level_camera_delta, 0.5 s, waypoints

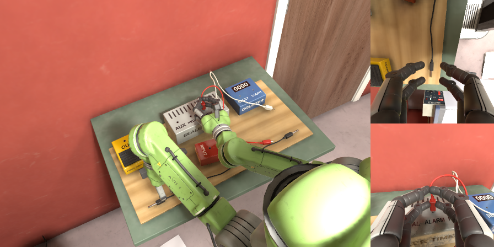R -1 828 709, -33 16 93, 94 0 33, 0, tips 18 -10 145, 18 1 141, -18 12 145, -18 -11 145. L -134 850 407, 0 100 0, 47 0 -88, 30, tips 18 23 147, 18 -23 147, -18 -22 147, -18 23 147. Base. Camera 956, -6 80 60, 100 8 0

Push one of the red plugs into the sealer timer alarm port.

R500504500500500500500t500523486i500477484m500462476r500537476 L500500500500500500499i500500500m500499500r500499500 B500500500
